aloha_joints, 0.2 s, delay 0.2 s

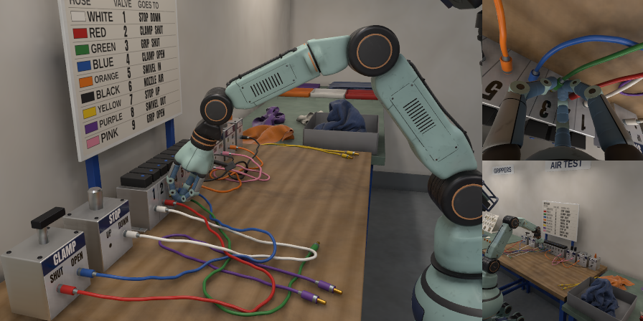R joints -10 17 87 -8 39 -76, 617 87 52, 42 1 -91, -1 100 1, 4, tips 0 -18 145, 4 5 146, -5 3 146. Torso joints 73. Base. Camera 181 1003 461, 28 -91 -30, -96 -29 -1
[-0.172, 0.291, 1.513, -0.145, 0.689, -1.333, 0.03, 0.000, -0.018, 0.145, 0.004, 0.005, 0.146, -0.005, 0.003, 0.146, 0.073, 0.000, 0.000, 0.000]

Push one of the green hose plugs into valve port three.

[-0.168, 0.305, 1.492, -0.138, 0.692, -1.345, 0.21, 0.000, 0.008, 0.130, -0.026, -0.015, 0.117, 0.026, -0.015, 0.116, 0.073, 0.000, 0.000, 0.000]
